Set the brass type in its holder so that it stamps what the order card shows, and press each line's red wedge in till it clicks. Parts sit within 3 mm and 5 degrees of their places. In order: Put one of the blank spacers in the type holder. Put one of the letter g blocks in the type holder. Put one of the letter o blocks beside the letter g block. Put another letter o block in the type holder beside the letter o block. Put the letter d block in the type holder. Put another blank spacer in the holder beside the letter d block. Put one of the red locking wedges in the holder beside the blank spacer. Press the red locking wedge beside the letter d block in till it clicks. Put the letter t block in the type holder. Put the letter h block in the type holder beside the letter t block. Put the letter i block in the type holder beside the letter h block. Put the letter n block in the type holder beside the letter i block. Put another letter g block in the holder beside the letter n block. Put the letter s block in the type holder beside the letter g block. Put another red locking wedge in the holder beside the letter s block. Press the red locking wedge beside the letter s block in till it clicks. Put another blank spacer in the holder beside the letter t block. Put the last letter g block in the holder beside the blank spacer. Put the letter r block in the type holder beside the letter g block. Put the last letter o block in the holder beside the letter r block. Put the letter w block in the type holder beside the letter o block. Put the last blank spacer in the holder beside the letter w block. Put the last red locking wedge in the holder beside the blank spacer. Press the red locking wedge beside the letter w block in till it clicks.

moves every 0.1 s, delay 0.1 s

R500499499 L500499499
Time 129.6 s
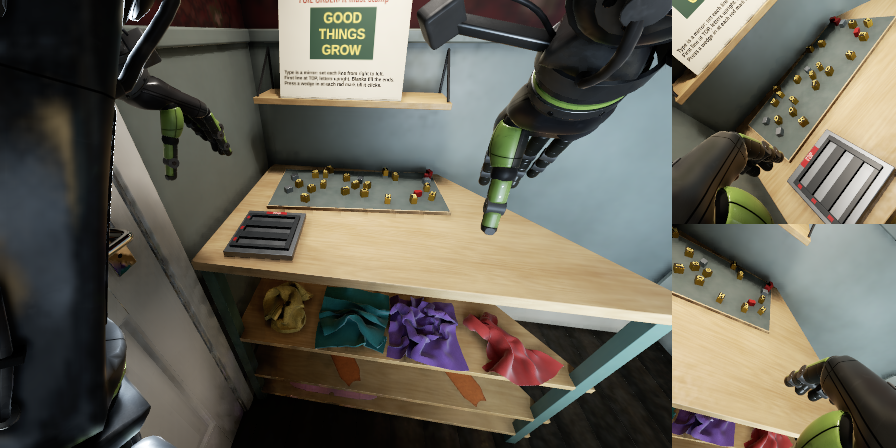C536 R544541319501600499544500590096t515488623i521606624m504606625r487607622l472604602e596520261 L438546361500600500456500410096t515512623i521394624m504394625r487393622l472396602e472486285 E526536

B501496504
B504486515
R502499498 B508472529
B512459542
L507496497 B516450552
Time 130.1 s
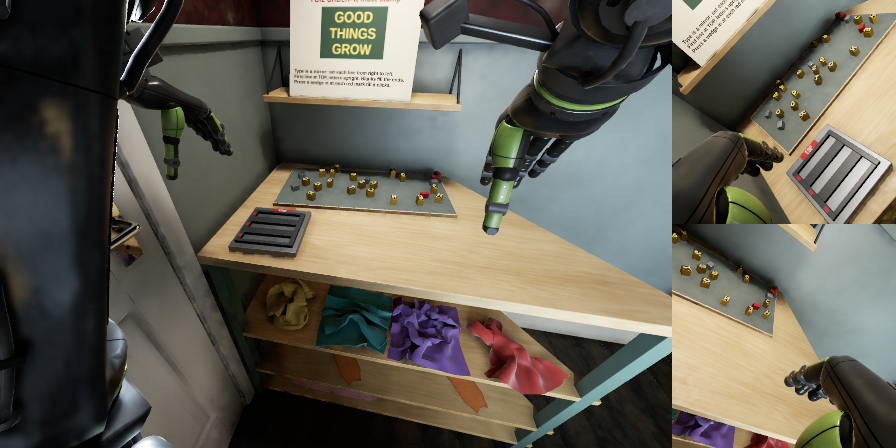C536 R545541319501600499544500590096t515488623i521606624m504606625r487607622l472604602e599520260 L439546360500600500456500410096t515512623i521394624m504394625r487393622l472396602e475486284 E526536

B518445559
B519443561
B518445559
B516450553
B513459543
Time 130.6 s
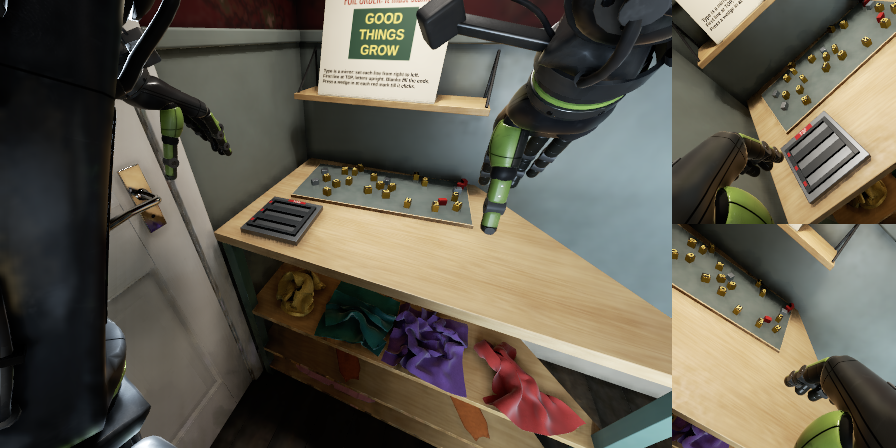C536 R544541319500600499544501590096t515488623i521606624m504606625r487607622l472604602e595520262 L437546361500600500456499410096t515512623i521394624m504394625r487393622l472396602e471486285 E526536

B509471530
B504485516
hold
hold
hold
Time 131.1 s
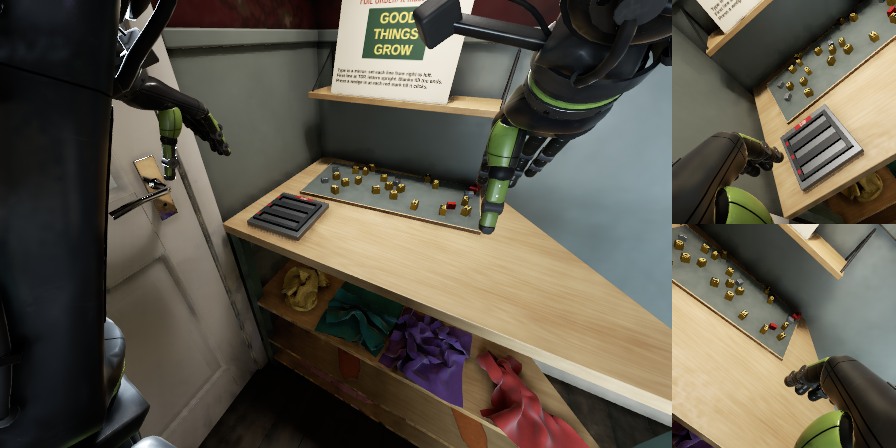C536 R543541319501600499544500590096t515488623i521606624m504606625r487607622l472604602e595520262 L437546361500600500456500410096t515512623i521394624m504394625r487393622l472396602e471486285 E526536

hold
hold
hold
hold
hold
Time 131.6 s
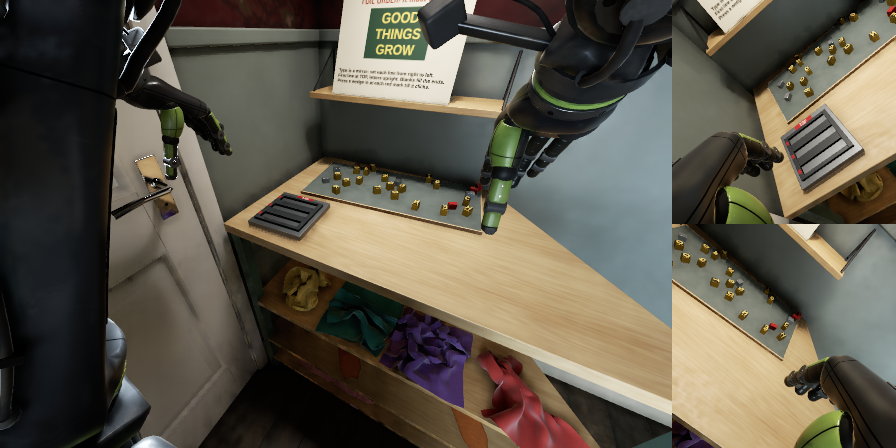C536 R544541319500600499544500590096t515488623i521606624m504606625r487607622l472604602e596520261 L438546361499600500456499410096t515512623i521394624m504394625r487393622l472396602e472486285 E526536

hold
L502505499498501500500
L505520498495502502500
L508539496490504503500
L510557492485507504500
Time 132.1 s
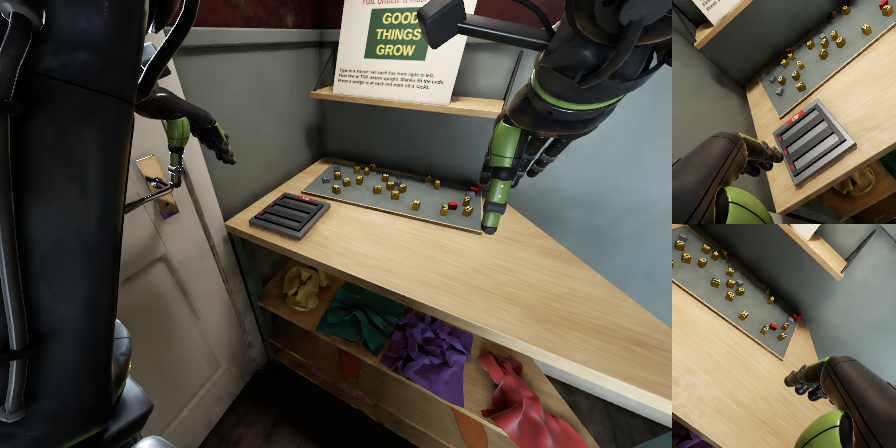C536 R544541319501600499544500590096t515488623i521606624m504606625r487607622l472604602e596520261 L439555360497600492454491412096t515512623i521394624m504394625r487393622l472396602e474488289 E526536

L511572484480509505500e507520533
L510582474476510505500e508526536
L508586462474511505500e509532539
L506584451473512504500e510538539
L504576443473511503500e509540536
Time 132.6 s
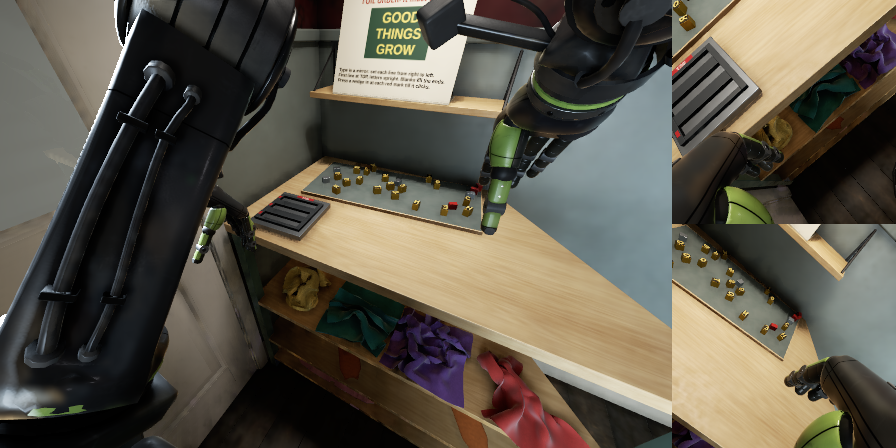C536 R544541319501600499544500590096t515488623i521606624m504606625r487607622l472604602e596520261 L443598342483586451441452435096t515512623i521394624m504394625r487393622l472396602e478504309 E526536

L502566439474511502500e507541531
L501553439477510501500e505539526
L499540444480508500500
L499527455484505499500
L499516468489503499500
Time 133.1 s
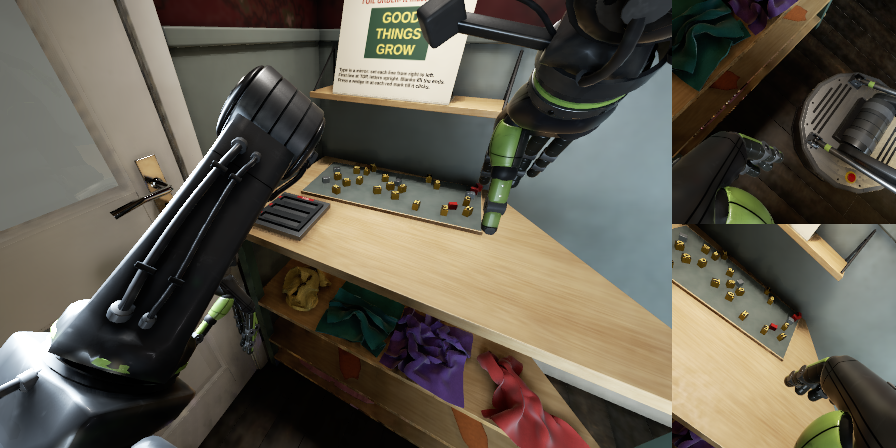C536 R544541319501600499544500590096t515488623i521606624m504606625r487607622l472604602e596520261 L443624311472559424434431471096t515512623i521394624m504394625r487393622l472396602e481523322 E526536

L500507483495502500500
hold
hold
L500499499
hold
hold
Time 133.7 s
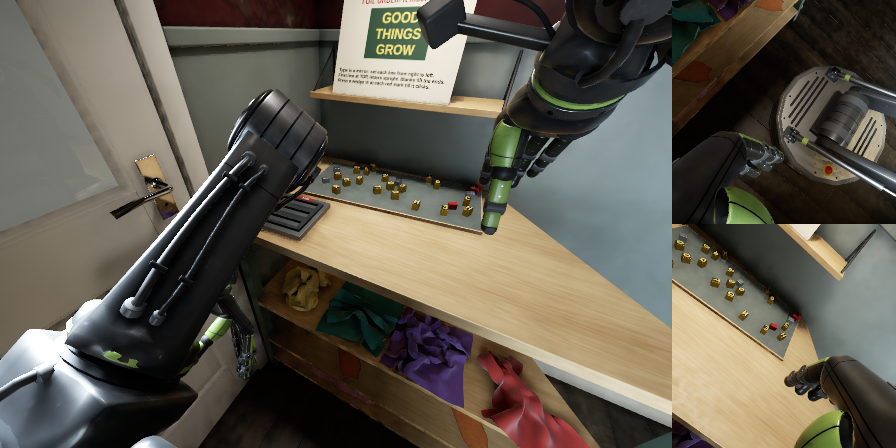C536 R544541319501600499544500590096t515488623i521606624m504606625r487607622l472604602e596520261 L443626307471556422433430475096t515512623i521394624m504394625r487393622l472396602e481526323 E526536

L499500500500501500500
L497503502500502500500
L495507504499503500500
L493511505499505501500e502516506
L490514507499507501500e506522506
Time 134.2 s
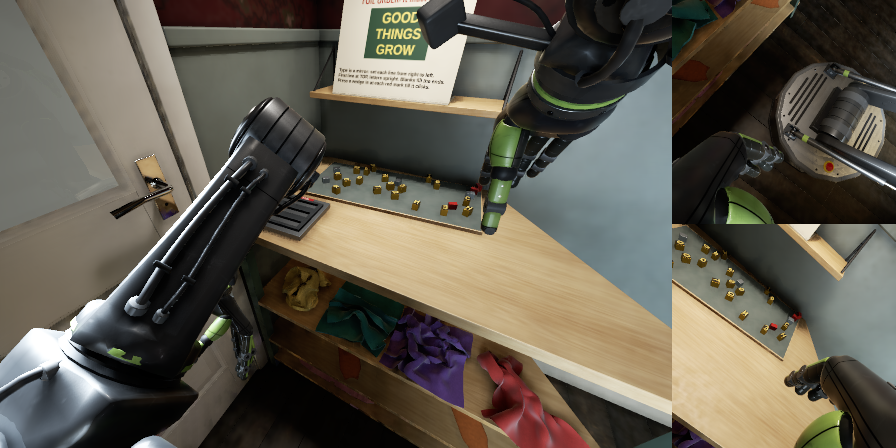C536 R544541319501600499544500590096t515488623i521606624m504606625r487607622l472604602e596520261 L440629309467554423433429479096t515512623i521394624m504394625r487393622l472396602e481530325 E526536

L488518508499508501500e505527507
L486522508499509501500e502530508
L484526508498511501500e504536507
L483529508497513501500e503540506
L482533507497515501500e502543504
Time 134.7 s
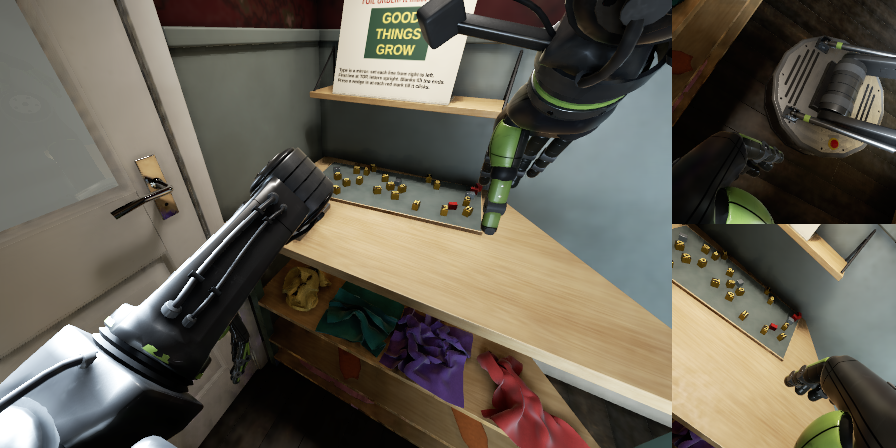C536 R544541319501600499544500590096t515488623i521606624m504606625r487607622l472604602e596520261 L432642314452551429431427495096t515512623i521394624m504394625r487393622l472396602e483548329 E526536

Re499501501 L481536506496516500500e500546502
L481539503495516499500e500549499
L481542499494517498500e497552496
L481545495493518497500e494554493
L481546491492519496500e494555488
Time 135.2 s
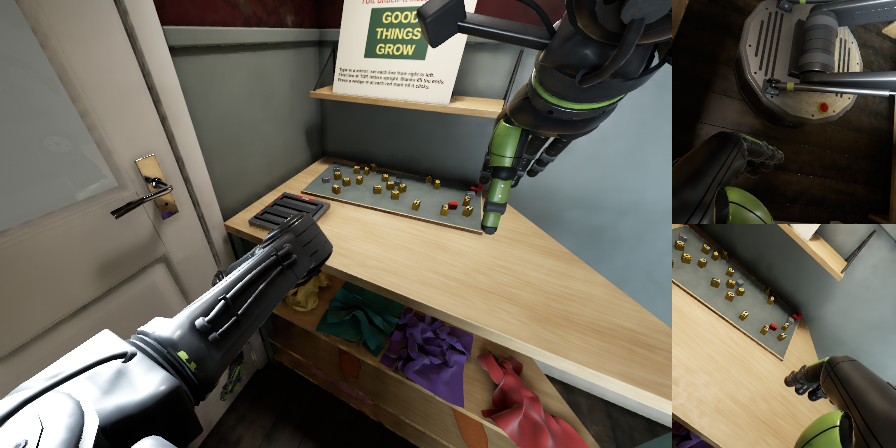C536 R544541319501600499544500590096t515488623i521606624m504606625r487607622l472604602e596520261 L421664315433545441432430524096t515512623i521394624m504394625r487393622l472396602e481575328 E526536

L482548486491519494500e492555484
L484549480490518493500e490553480
L485548475489518493500e488550476
L486546469489518492500e488548473
L487545464488516491500e486544471
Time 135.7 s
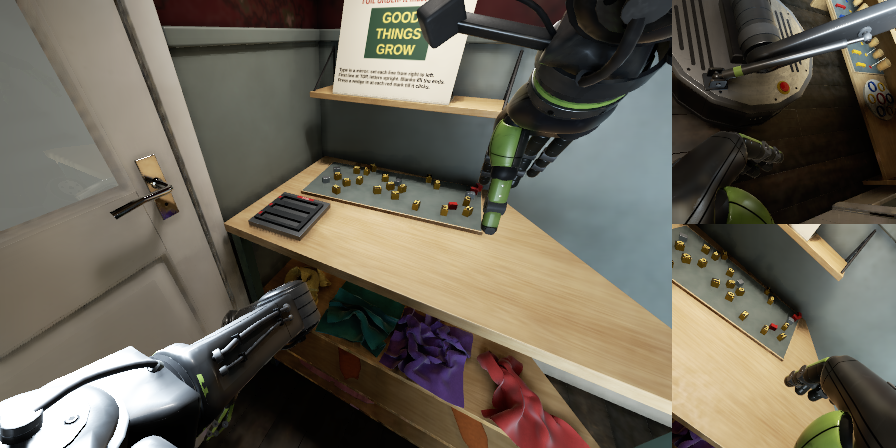C536 R544541319501600499544500590096t515488623i521606624m504606625r487607622l472604602e596520261 L411691305421544458439447559096t515512623i521394624m504394625r487393622l472396602e476604316 E526536

L488543460487515490500e484541469
L489539456487514489500e483537467
L491535453487513489500e483532466
L492531452488511490500e484527467
L493526452488509490500e484523469
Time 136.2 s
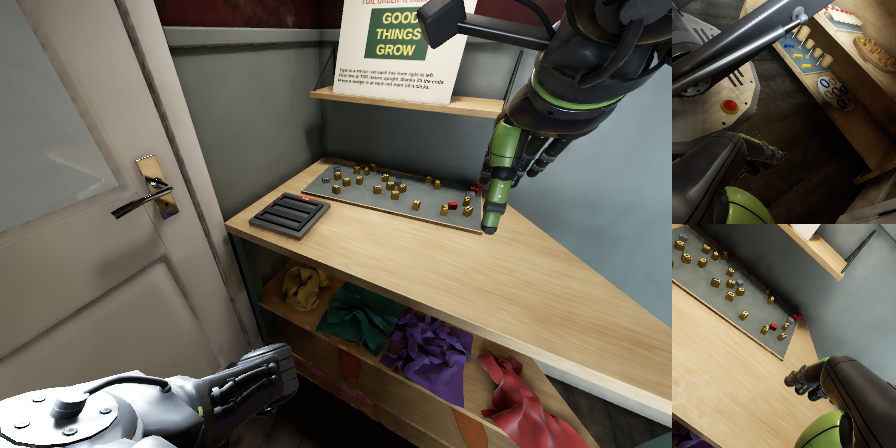C536 R544541319501600499544500590096t515488623i521606624m504606625r487607622l472604602e596520261 L406712281420549466450476583096t515512623i521394624m504394625r487393622l472396602e466623299 E526536

L494522454489508490500e485520470
L495518456490507491500
L496514460491506492500
L497510465492504493500
L498507471494503494500
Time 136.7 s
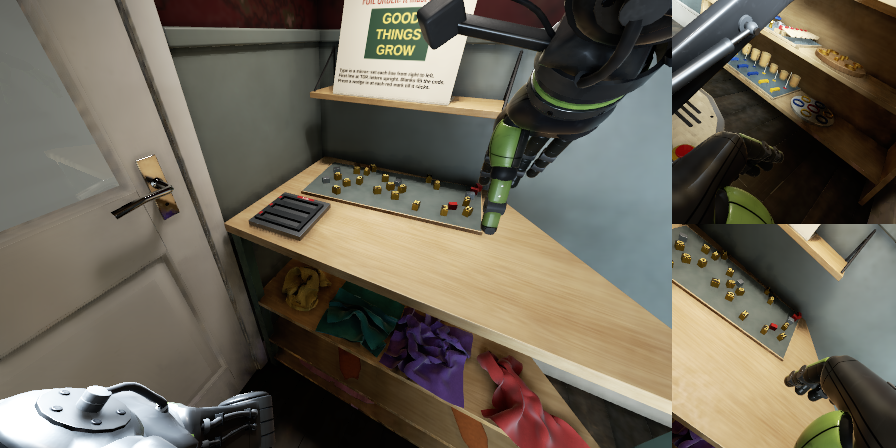C536 R544541319501600499544500590096t515488623i521606624m504606625r487607622l472604602e596520262 L403721259424555466459500591096t515512623i521394624m504394625r487393622l472396602e459631285 E526536

L498505477495502496500
L499503484497502497500
L499501492
hold
hold
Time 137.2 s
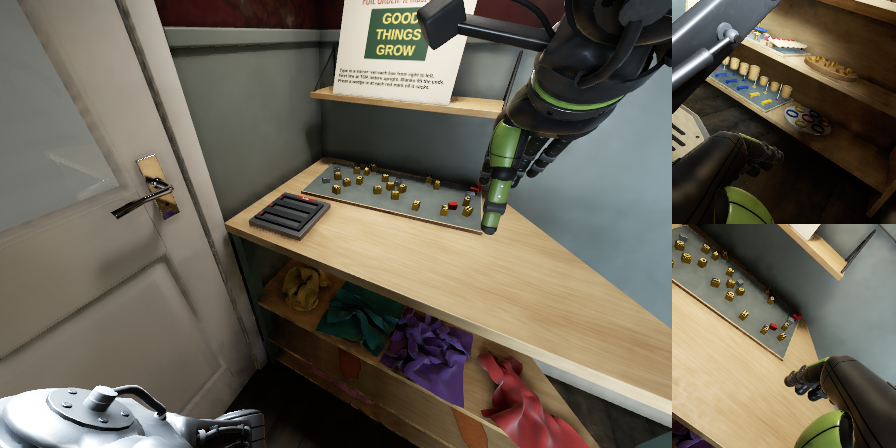C536 R544541319501600499544500590096t515488623i521606624m504606625r487607622l472604602e596520262 L403723252425557465461506592096t515512623i521394624m504394625r487393622l472396602e457633281 E526536

hold
hold
hold
L500498500499500500500
hold
L500499500500500500500
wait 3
R500500499500500501500
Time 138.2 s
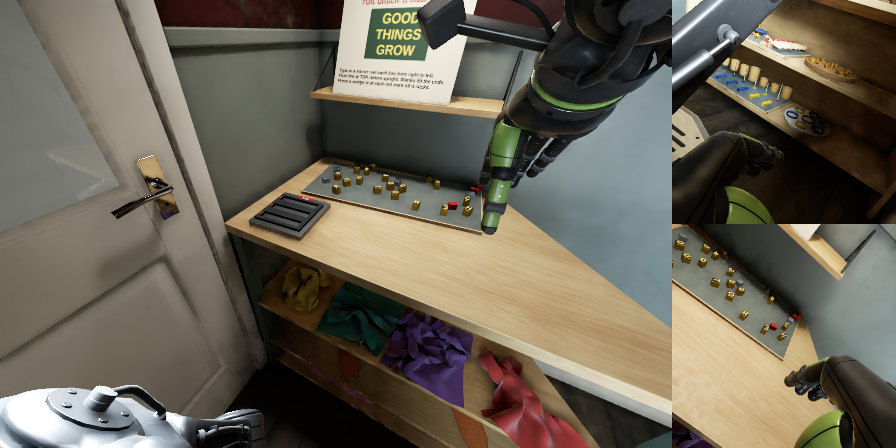C536 R544541319501600499544500590096t515488623i521606624m504606625r487607622l472604602e596520262 L402723252425557465461507592096t515512623i521394624m504394625r487393622l472396602e457633281 E526536

R498501498500500503500
R496502498499501506500e503499497
R494503497499502509500e503498495
R491503496498502511500e505500495
R489504494497502514500e505500495
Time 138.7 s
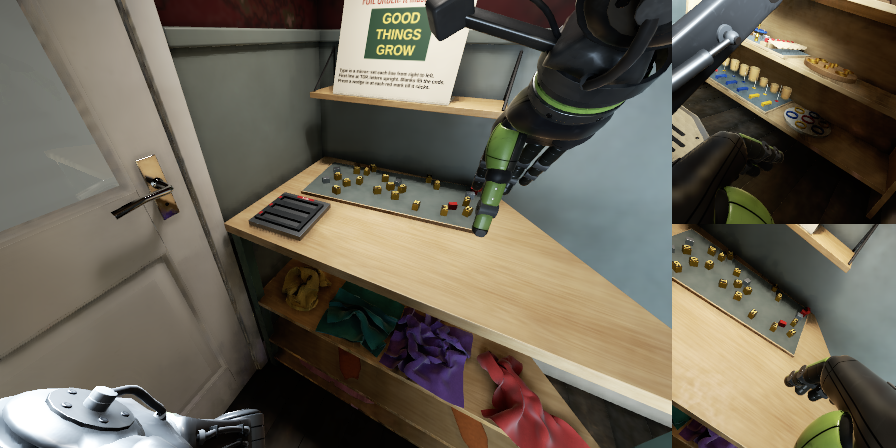C536 R541542318488599498545508589096t515488623i521606624m504606625r487607622l472604602e598520260 L403723252425557465461507592096t515512623i521394624m504394625r487393622l472396602e457633281 E526536

R486504493497504517500e507500493
R484504492496505519500e508500492
R482502490494506522500e509501492
R480499488492508525500e510501490
R479497487490510528500e510502489
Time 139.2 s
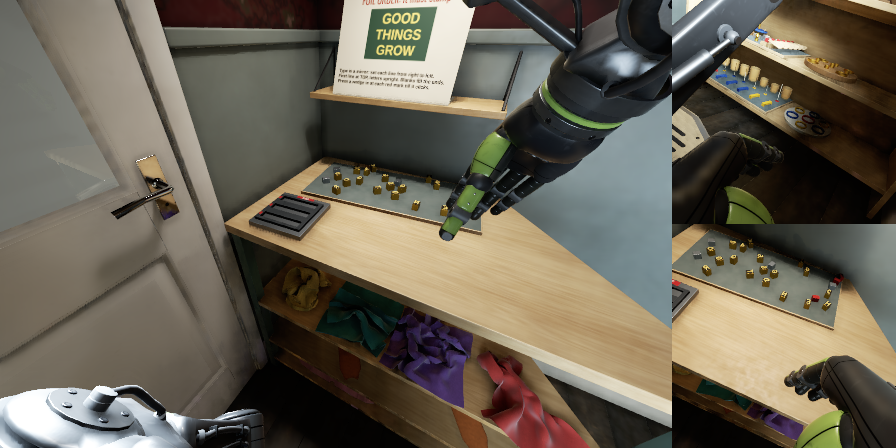C536 R530544314452587492546533582096t515488623i521606624m504606625r487607622l472604602e602520256 L402723252425556465461507592096t515512623i521394624m504394625r487393622l472396602e457633281 E526536

R478493487489512530500e511502488
R478488486486514532500e512502487
R479483486483516535500e512503486
R481478488480518537500e513504485
R485472490476519538500e513504484
